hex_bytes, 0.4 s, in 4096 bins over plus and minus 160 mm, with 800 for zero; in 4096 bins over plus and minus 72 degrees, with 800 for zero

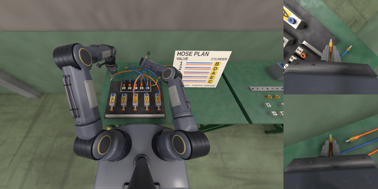R 65 688 758, 21 69 69, 96 0 -28, 10. L -247 611 523, -16 98 -11, -59 0 81, 10. Base. Head 0 60. Camera 715, 0 87 50, 100 0 0

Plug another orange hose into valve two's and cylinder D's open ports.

98485254678772E88AFF576975C6417E878E8A0FFA800800800800800
